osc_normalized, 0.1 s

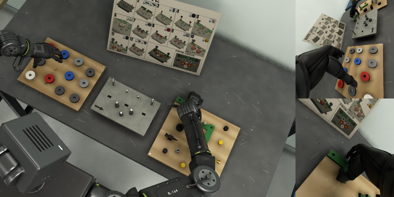R 614 -262 8, 0 0 -100, 100 0 0, 22, tips 14 15 91, 14 62 91, 5 37 62, -8 34 55, -18 33 50. L 449 281 145, 0 0 -100, -71 71 0, 81, tips 13 10 103, 18 -89 104, 3 -90 105, -11 -90 102, -24 -88 86. Base. Camera 34 -251 1396, 35 10 -93, 46 -89 8

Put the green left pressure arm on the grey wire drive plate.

[0.004, 0.001, -0.002, 0.000, 0.000, 0.000, 0.47, 0.000, 0.000, 0.000, 0.000, 0.000, 0.000, 0.000, 0.000, 0.000, 0.000, 0.000, 0.000, 0.000, 0.000, 0.000, 0.004, 0.001, -0.002, 0.000, 0.000, 0.000, -1.00, 0.000, 0.000, 0.000, 0.000, 0.000, 0.000, 0.000, 0.000, 0.000, 0.000, 0.000, 0.000, 0.000, 0.000, 0.000, 0.000, 0.000, 0.000]
